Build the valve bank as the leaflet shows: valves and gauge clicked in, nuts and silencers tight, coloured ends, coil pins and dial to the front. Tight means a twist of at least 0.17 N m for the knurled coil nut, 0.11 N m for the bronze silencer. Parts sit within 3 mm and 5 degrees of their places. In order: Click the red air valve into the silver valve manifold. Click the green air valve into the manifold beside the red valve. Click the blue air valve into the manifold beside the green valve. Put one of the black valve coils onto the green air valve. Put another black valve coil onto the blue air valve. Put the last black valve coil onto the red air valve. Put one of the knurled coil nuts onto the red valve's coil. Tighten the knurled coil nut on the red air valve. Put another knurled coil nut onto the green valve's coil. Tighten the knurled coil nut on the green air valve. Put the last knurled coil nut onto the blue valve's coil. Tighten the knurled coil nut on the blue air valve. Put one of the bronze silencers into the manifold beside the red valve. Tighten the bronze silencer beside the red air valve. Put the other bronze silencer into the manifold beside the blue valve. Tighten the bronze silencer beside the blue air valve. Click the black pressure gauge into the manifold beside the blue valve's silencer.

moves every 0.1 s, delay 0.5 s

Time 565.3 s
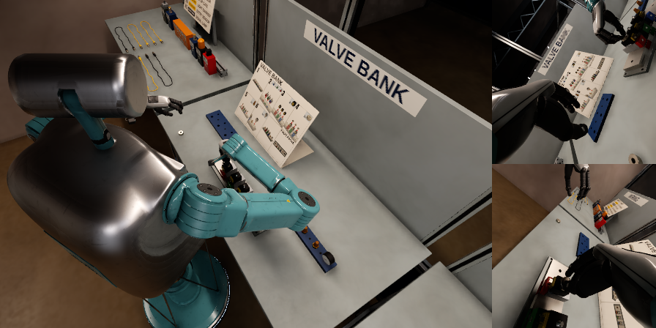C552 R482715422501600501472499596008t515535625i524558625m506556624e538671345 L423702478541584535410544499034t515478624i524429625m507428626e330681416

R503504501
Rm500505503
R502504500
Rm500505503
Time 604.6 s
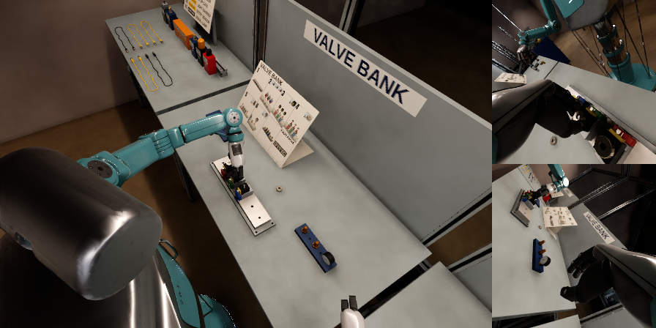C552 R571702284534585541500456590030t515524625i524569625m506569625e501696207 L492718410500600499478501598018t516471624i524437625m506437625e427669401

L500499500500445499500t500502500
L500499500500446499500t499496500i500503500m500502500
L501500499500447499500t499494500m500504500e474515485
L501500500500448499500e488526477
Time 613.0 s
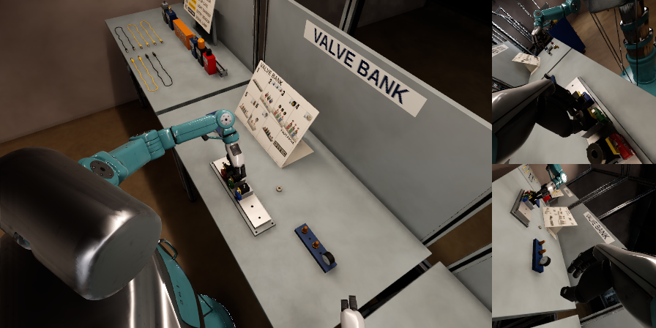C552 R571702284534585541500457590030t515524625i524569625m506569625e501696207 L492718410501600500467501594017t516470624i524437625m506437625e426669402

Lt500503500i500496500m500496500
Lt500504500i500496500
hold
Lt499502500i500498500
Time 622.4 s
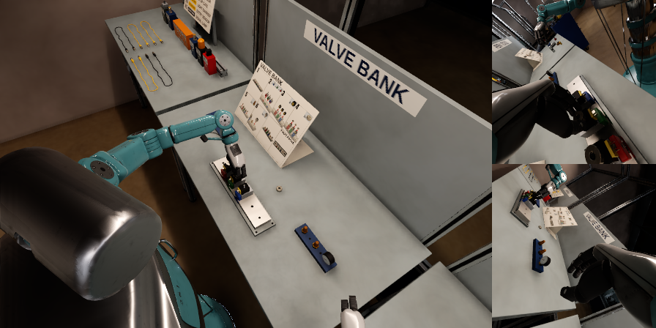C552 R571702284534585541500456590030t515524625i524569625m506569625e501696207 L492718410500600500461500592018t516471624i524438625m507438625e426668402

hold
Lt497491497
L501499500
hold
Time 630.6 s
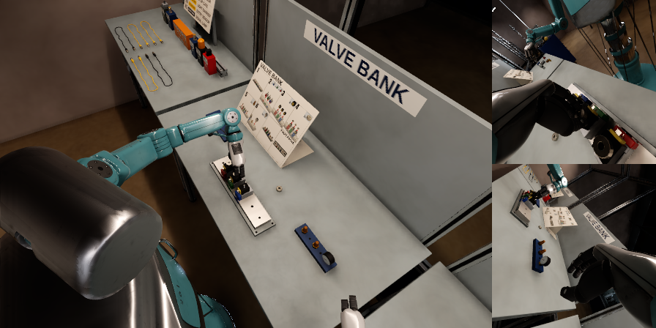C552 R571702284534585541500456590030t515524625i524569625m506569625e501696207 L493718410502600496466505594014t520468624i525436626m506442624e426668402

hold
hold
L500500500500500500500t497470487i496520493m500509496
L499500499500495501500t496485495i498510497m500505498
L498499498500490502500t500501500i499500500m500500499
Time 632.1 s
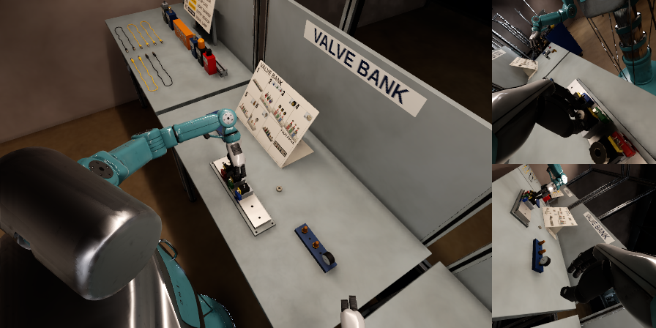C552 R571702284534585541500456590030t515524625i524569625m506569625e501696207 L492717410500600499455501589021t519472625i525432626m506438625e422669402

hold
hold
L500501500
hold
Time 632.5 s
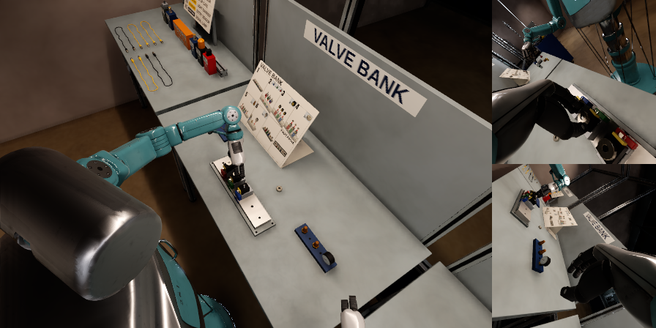C552 R571702284534585541500456590030t515524625i524569625m506569625e501696207 L492715410500600500467500594031t516476625i524430626m507430626e426667403

L500501500
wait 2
L500497500500497500500
L499493501500494500500
L496492506500490500500
L493493511499486499500
L491496515499484499500
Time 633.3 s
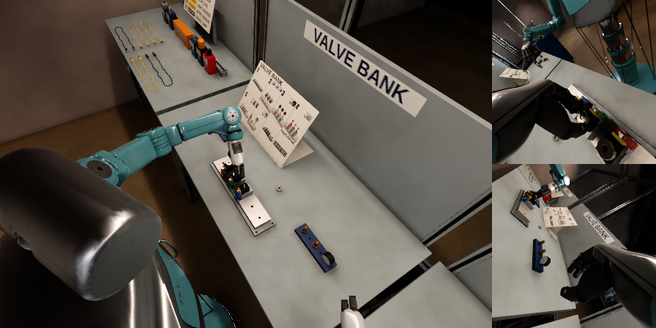C552 R571702284534585541500456590030t515524625i524569625m506569625e501696207 L492715410500600500467500594030t515476625i524431626m507430626e426667403

L490498518499483499500
L489500518499482499500
L489501518499482499500
L490506516499482499500
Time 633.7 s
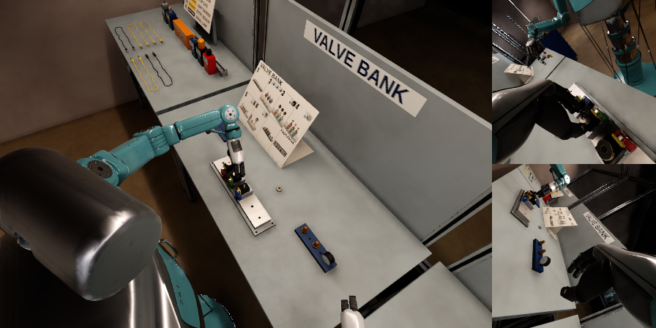C552 R571702284534585541500456590030t515524625i524569625m506569625e501696207 L492713411500600500459500591030t515476625i524431626m507430626e423667403

L492511512499483499500
L496513507499486500500
L499512502500489500500
L500509500500492499500
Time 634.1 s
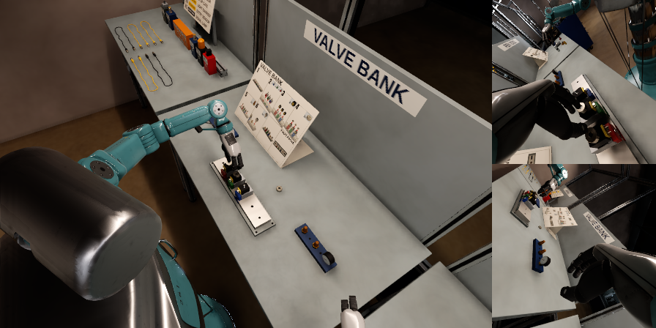C552 R571702284534585541500456590030t515524625i524569625m506569625e501696207 L487712419502600498435502576030t515476625i524431626m507430626e412666404

L500506500500495499500t500496500i500504500m500504500
L500503500500499500500t500491500i500507500m500509500
Lt500489500m500506500
L500500500500502500500t500499500i500507500m500506500
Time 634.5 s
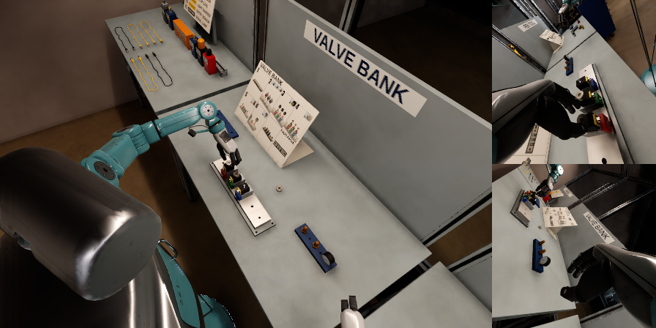C552 R571702284534585541500456590030t515524625i524569625m506569625e501696207 L484716423503600497421504561030t515476625i524431626m507430626e406667404

Lt500494498i499504499m499504498
L501500500500502500500t501481493i498510496m499510495
L500500500500502500500t503468487i497514494m499515493
L500500500500502500500t503468486i497515494m499514493
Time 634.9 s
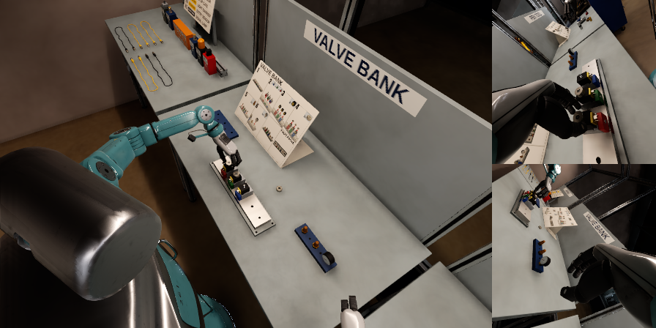C552 R571702284534585541500456590030t515524625i524569625m506569625e501696207 L484719423504600498416504554021t515472625i524435626m507436626e404668403

Lt503472489i498513496m499513495
L501499500500502500500t502476491i498511496m499511495
Lt502473489i498513495m500513494
L501499500500501500500t502476491i498512496m500511495
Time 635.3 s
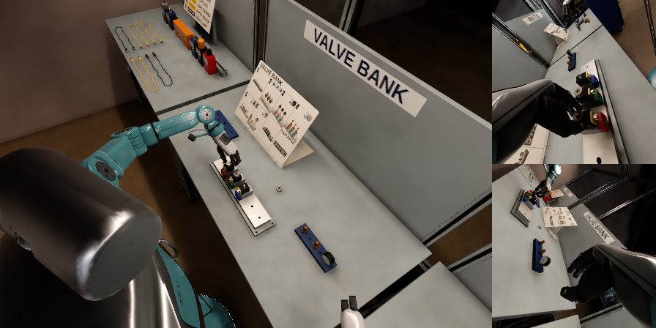C552 R571702284534585541500456590030t515524625i524569625m506569625e501696207 L484719423503600498418504557016t516470624i524438625m506439625e405668403

L501499500500501500500t502473489i498514495m500513494
L500499500500502500500t503470487i497515494m500514493
L500499499500503500500t502473489i497513495m500513494
L501499499500508500500t501475490m499512494
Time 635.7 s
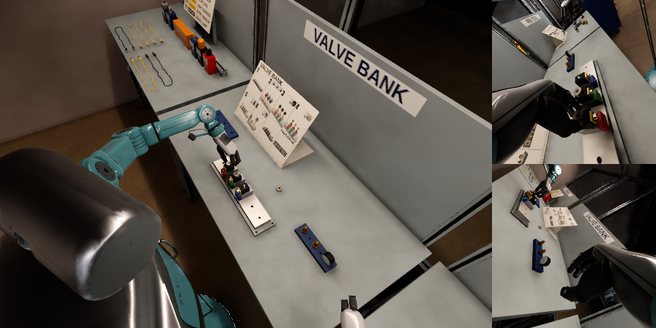C552 R571702284534585541500456590030t515524625i524569625m506569625e501696207 L484719423503600497419504559015t516469624i524438625m505439625e406668403

L500499499500513500500t501473489m499513494
L500499500500515500500t501470487i497515494m499514493
L500499500500515500500t501467485i497517493m500515493
L500499499500515500500
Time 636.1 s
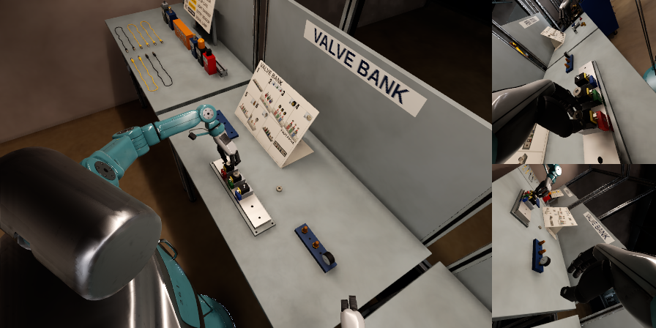C552 R571702284534585541500456590030t515524625i524569625m506569625e501696207 L484719423503600497421504561015t516469624i524438625m507439625e407668403

L500499499500516500500t498468485i498518493
L499499499500516500500
L499499499500515500500
L499499499500510501500t494468486m499513494
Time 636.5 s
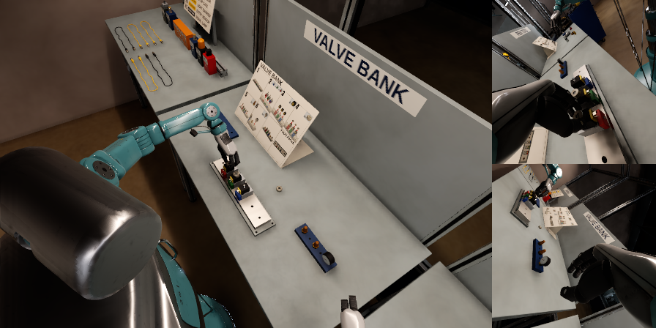C552 R571702284534585541500456590030t515524625i524569625m506569625e501696207 L484719423503600497433504574015t519469624i523437625m506440625e414668404

hold
hold
L499499499t492468485
L500499499500501500500
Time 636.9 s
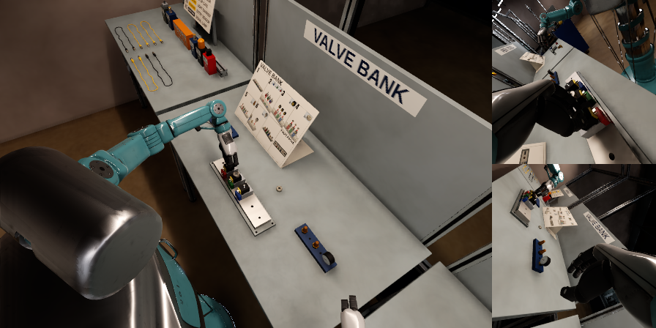C552 R571702284534585541500456590030t515524625i524569625m506569625e501696207 L484719423503600496450505587014t522468624i524437625m506440625e422666404

L500499499500506500500
L500500499500511500500
L500500499500512500500t492469486m501513493
L500499499500511500500
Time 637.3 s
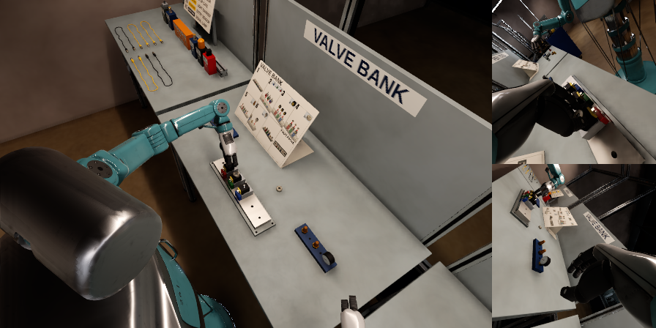C552 R571702284534585541500456590030t515524625i524569625m506569625e501696207 L484719423502600496455504589014t521468624i524437625m504441625e423666404

L500499499500507501500t491469486
hold
Lt490470486m502514493
hold
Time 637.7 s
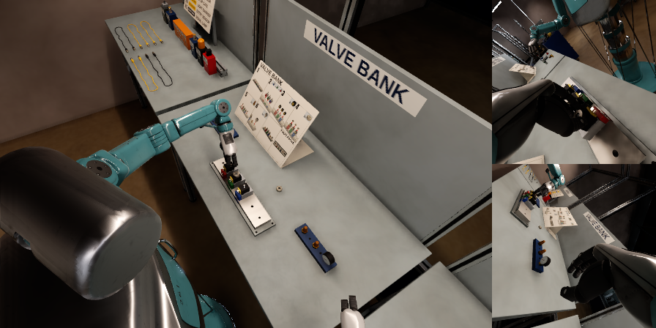C552 R571702284534585541500456590030t515524625i524569625m506569625e501696207 L484719423502600496462505592013t521467624i525437625m504441625e425665404

L499499499500500500500t496477491i497514495m501511494
L499500499500495500500t496492498i499505499m500504499
L499499499500489500500t499500500i500499500m499500500
L499499499501488501500t500501500i500498500m499499500
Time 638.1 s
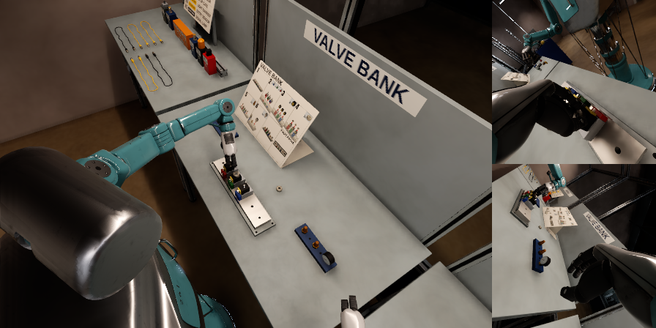C552 R571702284534585541500456590030t515524625i524569625m506569625e501696207 L484719423501600496471504595013t520467624i525437625m504441625e429664404

L500499500502491501500t500501499i500498499m499498499
L500497500503499501500t500501499i500497500m500498499
L500494500503507501500t499505500i500494500m500493500
L500493499502512501500t497506500i499494500m501492500
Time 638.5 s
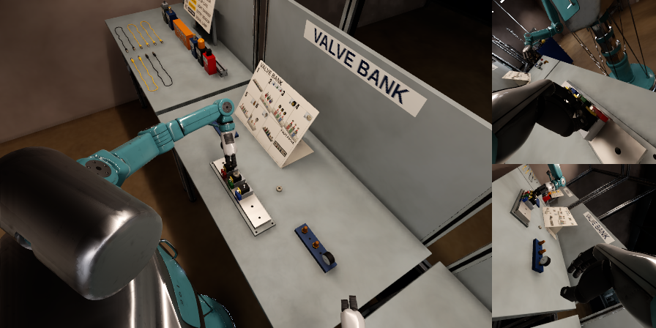C552 R571702284534585541500456590030t515524625i524569625m506569625e501696207 L484719423502600496467505594014t521468624i525437625m504441625e427665404

L501493499500513500500t496505500i499497500m502494500
L500495500500508500500t496502500i499500500
L500498501500503500500m502500500
hold
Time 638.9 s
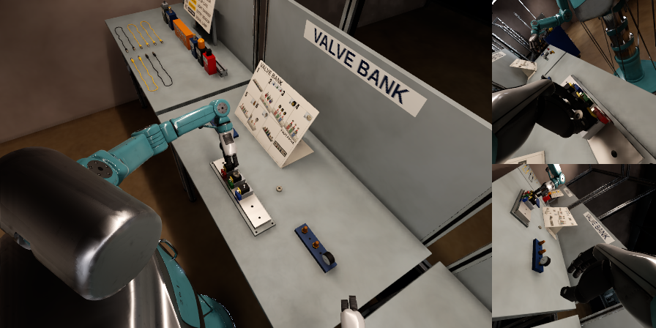C552 R571702284534585541500456590030t515524625i524569625m506569625e501696207 L484718423501600499458501591020t520471624i525434625m503437625e423665404

L500501500
hold
hold
L500491500
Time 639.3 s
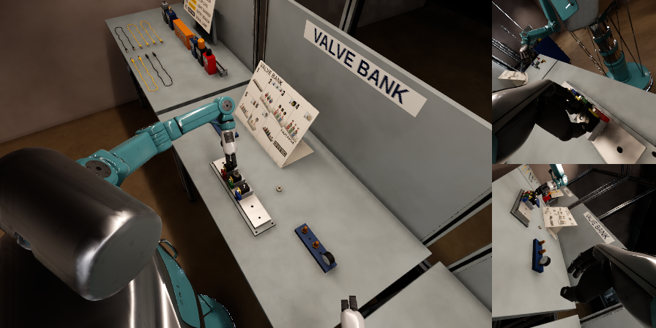C552 R571702284534585541500456590030t515524625i524569625m506569625e501696207 L484715423500600500471500596031t517476624i524430625m505431625e426664404

L500482500
L500472500500496500500e491490507
L501467499500491500500
L509478497500486500500
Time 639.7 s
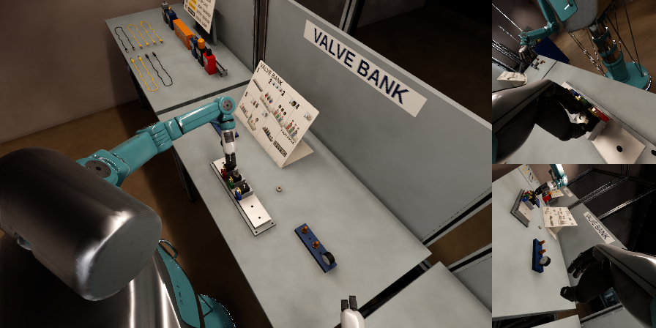C552 R571702284534585541500456590030t515524625i524569625m506569625e501696207 L484715423500600500472500596030t516476624i524431625m506431625e427664404

L518494494500483500500
L522504493499481500500
L522508493500481500500
L522510493500481500500
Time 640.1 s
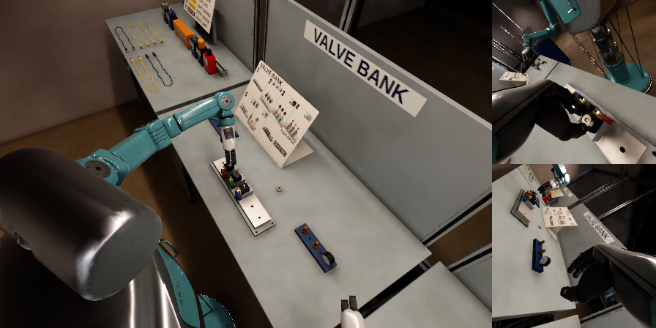C552 R571702284534585541500456590030t515524625i524569625m506569625e501696207 L484708423500600500470500595030t516476624i524431625m506431625e425662406

L522510493500481499500
L521510493500481499500
L521510493500481500500m500499500
L521511493500481500500
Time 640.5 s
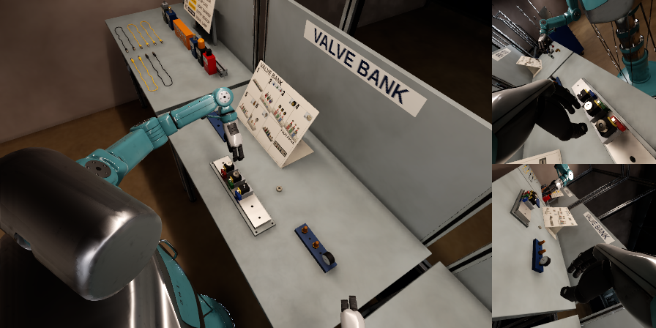C552 R571702284534585541500456590030t515524625i524569625m506569625e501696207 L491703421500600500448500585030t516476624i524431625m506431625e423662406

L521512493500481499500
L521512493500481499500
L521511493500482499500i500499500
L520511494500481500500
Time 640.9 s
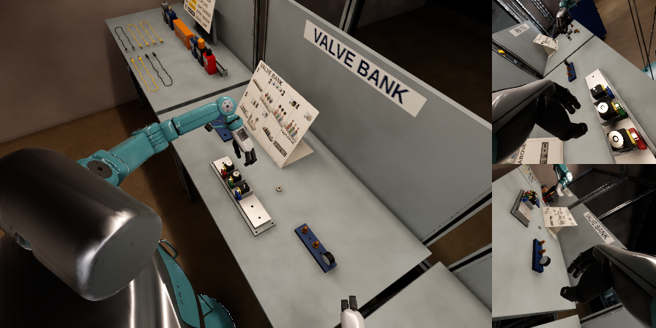C552 R571702284534585541500456590030t515524625i524569625m506569625e501696207 L500708418500600500426500567030t516476624i524431625m506431625e423666404

L520511493500481500500
L521512493501481500500
L521512493501481499500
L520512493500481499500
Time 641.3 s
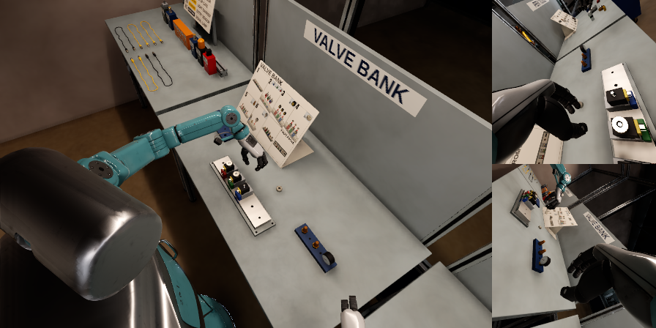C552 R571702284534585541500456590030t515524625i524569625m506569625e501696207 L510713415500600500409500541030t516476624i524431625m506430625e424671401

L520512493500481500500
L520513494500481500500
L520513494500481500500
L519514493501481500500
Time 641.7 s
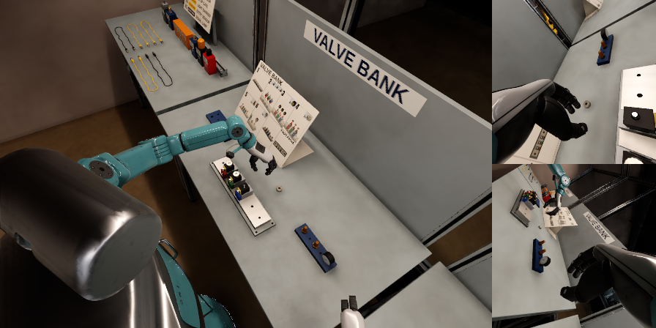C552 R571702284534585541500456590030t515524625i524569625m506569625e501696207 L519718412500600500401500514031t516476624i524430625m506430625e428675397

L519514493501481500500
L516515494500482499500
L512517496500483499500
L507517498501487500500
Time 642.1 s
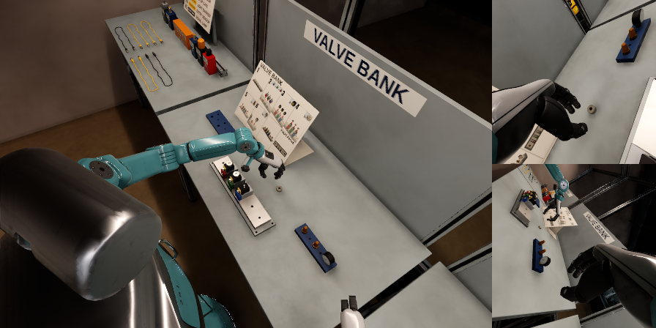C552 R571702284534585541500456590030t515524625i524569625m506569625e501696207 L527723410500600500401500489031t516476624i524430625m506430625e433678394

L502514500501492500500
L500509500500496500500
hold
L500500500
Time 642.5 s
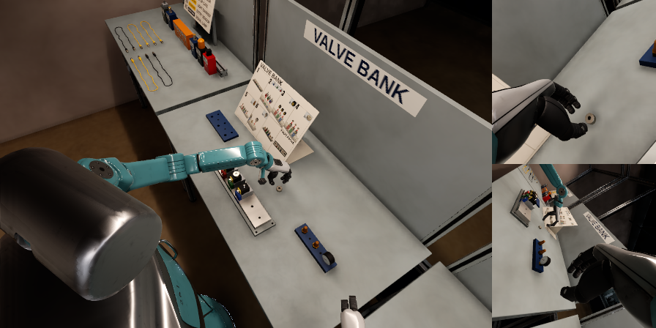C552 R571702284534585541500456590030t515524625i524569625m506569625e501696207 L535730407500600500409500459031t516476624i524430625m506430625e442682385

hold
hold
hold
L500504501
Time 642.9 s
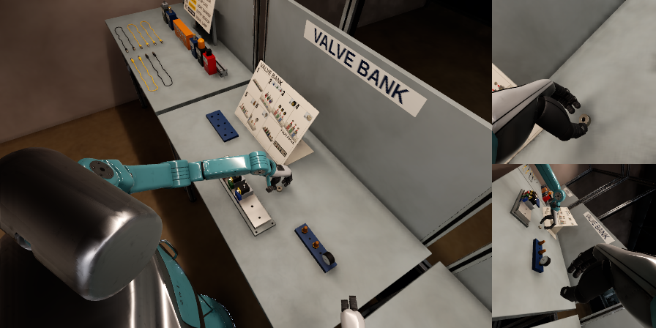C552 R571702284534585541500456590030t515524625i524569625m506569625e501696207 L536735407500600500414500449031t516476624i524430625m506430625e444683382

L501508502
L501512502
L501513501t500498500i500502500m500502500
L500511500t500496500i500505500m500504500
L500507500
Lt499497500i500505500m500504500
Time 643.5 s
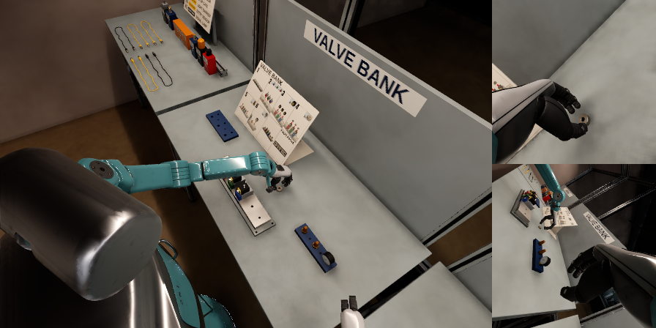C552 R571702284534585541500456590030t515524625i524569625m506569625e501696207 L536736407500600500414500450031t516476624i524430625m506430625e444683382

Lt499497500i500505500m500504500
Li500505500m500504500
Lt500497500i500505500m500504500
Lt501500500i500501500m501500500
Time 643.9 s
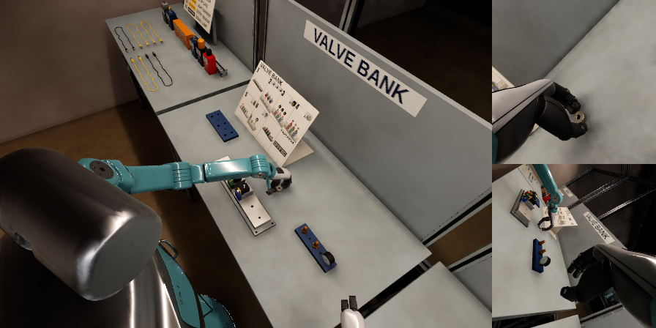C552 R571702284534585541500456590030t515524625i524569625m506569625e501696207 L536741408500600500414500450026t516474624i524433625m506433625e445684381

Lt501496499i499502499m500501499
Lt501491498i499503499m500503499
Lt501489497i499504498m499504498
L500499500
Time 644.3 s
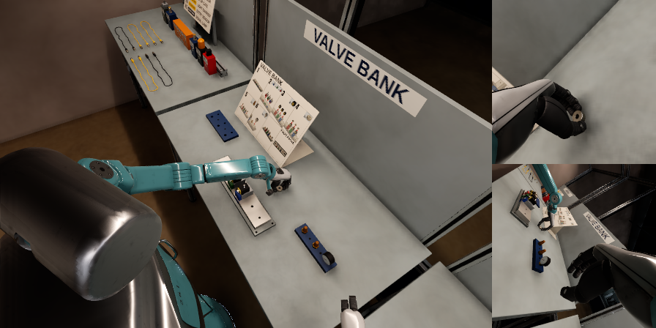C552 R571702284534585541500456590030t515524625i524569625m506569625e501696207 L537741408500600500414500450020t515472624i524438626m506436625e445684381

L500492500i499506498m500505498
L498482499501499500500i499506499
L488471496501495500500
L475465493500492500500e474503512
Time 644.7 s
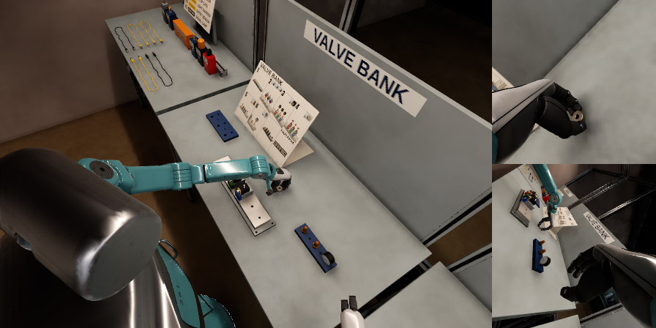C552 R571702284534585541500456590030t515524625i524569625m506569625e501696207 L537741408500600500414500450019t515471624i524438625m506437625e445684381

L465464490500490500500
L459466488500489500500
L457468487499489500500
L456469487499489501500
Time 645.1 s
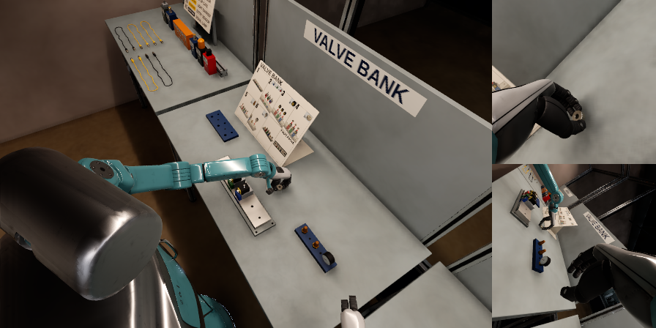C552 R571702284534585541500456590030t515524625i524569625m506569625e501696207 L536736407500600501414500448017t515470624i524438625m506437625e442684382

L455471487500489501500
L458476487500489501500
L470493491499492501500
L484509495499495501500
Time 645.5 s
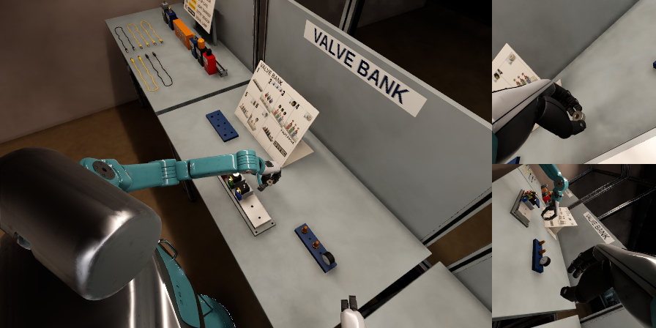C552 R571702284534585541500456590030t515524625i524569625m506569625e501696207 L520721403501600501423501436017t515470624i524438626m506437625e427687386

L494513499
L499509500
L500504500
hold
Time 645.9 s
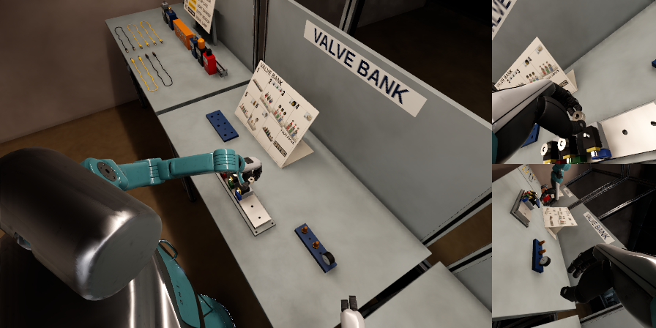C552 R571702284534585541500456590030t515524625i524569625m506569625e501696207 L504711398501600501433501426017t515470624i524438626m506437625e419687387

hold
L500501500
L499503500
L499505500
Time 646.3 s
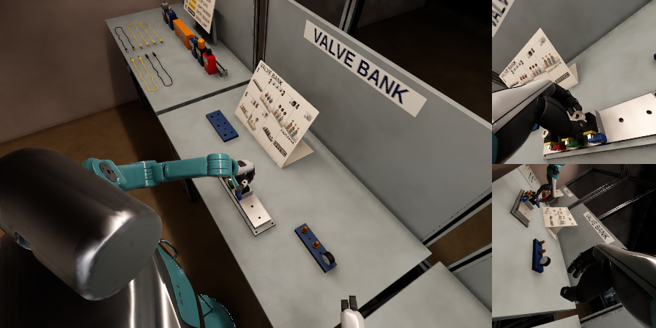C552 R571702284534585541500456590030t515524625i524569625m506569625e501696207 L500714396500600500436500423017t515470624i524438626m506437625e415689386

L499505500
L500505500
L500505500
L500504500
L500503500
